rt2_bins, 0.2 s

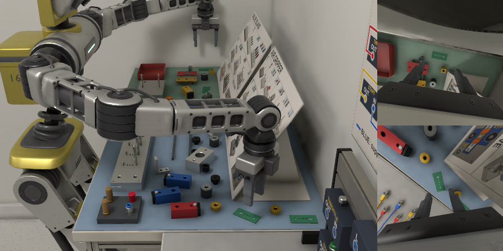R 539 -344 68, -4 2 -100, 56 83 0, 41. L 422 645 122, 0 11 -99, 100 -1 0, 73. Base. Camera 442 -1171 676, -5 89 -46, 100 4 -3

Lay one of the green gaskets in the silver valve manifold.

0 127 128 115 126 123 128 159 128 129 121 128 128 128 86 128 128 128
